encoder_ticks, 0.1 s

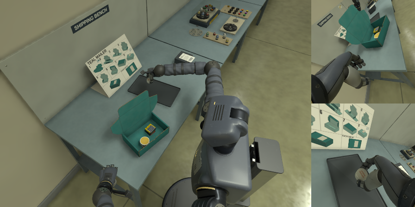R joints 45 88 -53 98 47 -67 87, 493 -612 123, 15 -1 -99, 45 -89 7, 35, tips 16 23 124, 24 73 125, 6 73 125, -10 42 56, -22 42 51. L joints 123 40 -144 109 -13 18 98, 502 111 133, 13 -14 -98, -18 97 -17, 40, tips 14 -19 124, 21 -74 126, 4 -74 125, -13 -75 121, -27 -77 109. Torso joints 709. Base. Camera 214 411 1152, 14 -62 -77, -98 -22 -1
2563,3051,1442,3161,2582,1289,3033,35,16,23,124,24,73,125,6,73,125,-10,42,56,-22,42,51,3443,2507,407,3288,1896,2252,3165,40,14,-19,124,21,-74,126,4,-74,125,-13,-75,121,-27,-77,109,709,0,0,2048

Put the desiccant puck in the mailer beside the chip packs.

2535,3127,1420,3230,2618,1377,2976,19,17,40,120,23,64,123,6,64,123,-10,43,56,-21,42,51,3443,2507,406,3288,1895,2251,3165,40,15,-19,124,21,-74,125,4,-74,125,-13,-75,121,-28,-77,109,709,0,0,2048
